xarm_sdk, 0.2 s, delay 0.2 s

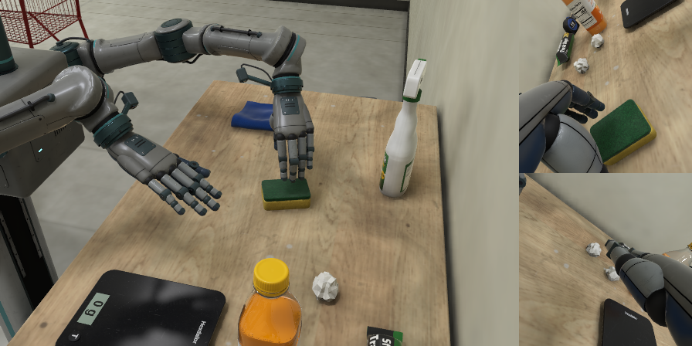R 510 -230 999, 15 -5 -99, 96 -24 16, 27, tips 55 104 74, 27 141 91, 4 150 97, -17 141 93, -39 120 81. L 660 1 957, -1 2 -100, -36 93 2, 93, tips 15 9 122, 21 -103 119, 4 -104 123, -13 -104 120, -29 -101 99. Camera 805 -831 1529, -18 79 -58, 97 23 0
right.set_servo_cartesian([510.3, -230.3, 999.4, 170.8, 0.5, 75.9])
right.set_gripper_position(244)
right.move_thumb(55.4, 103.8, 74.1)
right.move_index(26.8, 141.1, 91.3)
right.move_middle(4.3, 150.0, 96.9)
right.move_ring(-17.4, 141.2, 93.1)
right.move_little(-39.4, 119.7, 81.3)
left.set_servo_cartesian([659.9, 1.2, 956.6, 178.9, -0.1, -158.7])
left.set_gripper_position(850)
left.move_thumb(15.1, 8.8, 122.1)
left.move_index(21.3, -102.7, 119.3)
left.move_middle(4.3, -103.6, 123.3)
left.move_ring(-12.7, -104.4, 119.5)
left.move_little(-28.5, -101.0, 98.7)

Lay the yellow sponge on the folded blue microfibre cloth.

right.set_servo_cartesian([510.5, -230.3, 999.1, 170.8, 0.5, 75.9])
right.set_gripper_position(243)
right.move_thumb(55.4, 103.7, 74.1)
right.move_index(27.4, 141.2, 91.4)
right.move_middle(4.2, 150.1, 96.7)
right.move_ring(-17.4, 141.2, 93.0)
right.move_little(-39.4, 119.8, 81.1)
left.set_servo_cartesian([675.4, -38.1, 935.9, 179.4, 0.4, -156.9])
left.move_thumb(15.1, 9.0, 122.5)
left.move_index(20.8, -102.8, 119.9)
left.move_middle(4.4, -103.8, 123.3)
left.move_ring(-12.7, -104.4, 119.6)
left.move_little(-28.7, -101.0, 98.3)
